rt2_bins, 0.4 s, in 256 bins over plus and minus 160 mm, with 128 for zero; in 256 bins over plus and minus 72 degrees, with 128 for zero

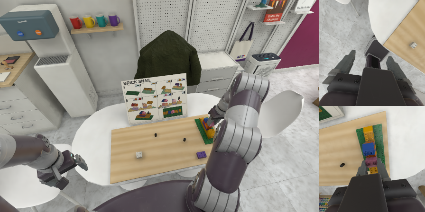R 421 -454 107, 8 10 -99, -6 -99 -11, 31. L 266 262 238, 0 0 -100, 34 -94 0, 94. Base. Camera 18 -22 819, 64 -17 -75, -25 -97 0

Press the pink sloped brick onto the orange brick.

0 128 128 126 129 127 128 197 128 128 128 128 128 128 0 128 128 128
